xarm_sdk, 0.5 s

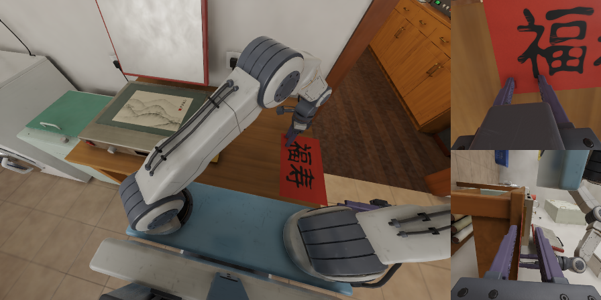R 435 -369 788, 0 100 0, 0 0 100, 30. L 675 -171 793, 0 0 -100, -100 1 0, 40. Camera 227 15 1335, 52 12 -84, 22 -98 0
right.set_servo_cartesian([434.8, -368.7, 788.0, 89.9, 0.0, 179.7])
right.set_gripper_position(315)
left.set_servo_cartesian([674.9, -171.0, 792.9, -180.0, 0.0, -90.3])
left.set_gripper_position(424)

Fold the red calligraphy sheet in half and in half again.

right.set_servo_cartesian([437.2, -316.0, 789.7, 89.9, 0.0, 179.7])
left.set_servo_cartesian([673.9, -171.1, 788.8, -180.0, 0.0, -90.3])
left.set_gripper_position(425)
